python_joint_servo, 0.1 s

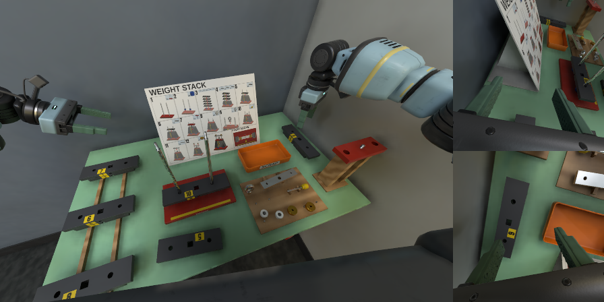R joints 124 39 -94 61 93 -95 -17, 629 -362 168, -6 -5 -100, -63 77 0, 74. L joints 106 54 -72 60 -41 77 -80, 632 331 214, 19 -85 -49, -98 -21 0, 74. Torso joints 378. Base. Head -7 49. Camera 202 -10 517, 66 -8 -75, -12 -99 0
right.servo_j([2.164, 0.681, -1.649, 1.066, 1.618, -1.660, -0.304])
right.gripper.move(0.074)
left.servo_j([1.849, 0.939, -1.255, 1.045, -0.716, 1.336, -1.389])
left.gripper.move(0.074)
torso.move(0.378)
base.move(0.000, 0.000, 0.000)
head.move(-0.121, 0.850)

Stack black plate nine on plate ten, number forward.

right.servo_j([2.103, 0.670, -1.627, 0.936, 1.605, -1.585, -0.150])
left.servo_j([1.849, 0.938, -1.255, 1.044, -0.716, 1.336, -1.389])
